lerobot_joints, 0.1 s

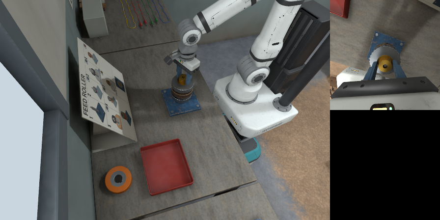R joints 12 -6 128 0 58 -29, 382 -68 162, 0 0 -100, 30 -95 0, 44. Torso joints 430. Base. Camera 709 458 806, -24 -52 -82, -91 40 1
{"j1.pos": 11.7, "j2.pos": -6.0, "j3.pos": 128.4, "j4.pos": -0.3, "j5.pos": 57.6, "j6.pos": -28.9, "grip.pos": 40, "t1.pos": 430.0, "forward.pos": 0.0, "left.pos": 0.0, "turn_left.pos": 0.0}

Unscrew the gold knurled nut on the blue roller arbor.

{"j1.pos": 12.1, "j2.pos": -5.9, "j3.pos": 128.4, "j4.pos": 0.3, "j5.pos": 57.5, "j6.pos": -1.1, "grip.pos": 40, "t1.pos": 430.0, "forward.pos": 0.0, "left.pos": 0.0, "turn_left.pos": 0.0}
